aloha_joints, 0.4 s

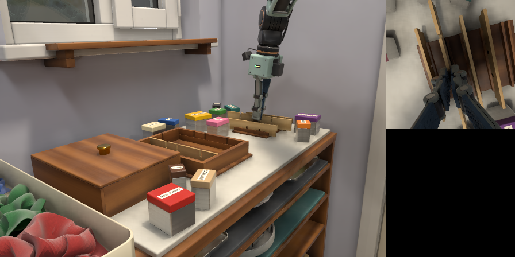R joints -3 46 -35 91 38 48 132, 578 -198 849, 14 0 -99, 0 -100 0, 4. Torso joints 305. Camera 112 670 1080, 62 -74 -27, -77 -64 -3
[-0.048, 0.797, -0.613, 1.584, 0.664, 0.833, 2.310, 0.03, 0.305]

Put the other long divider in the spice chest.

[-0.083, 0.690, -0.562, 1.576, 0.560, 0.920, 2.094, 0.00, 0.305]
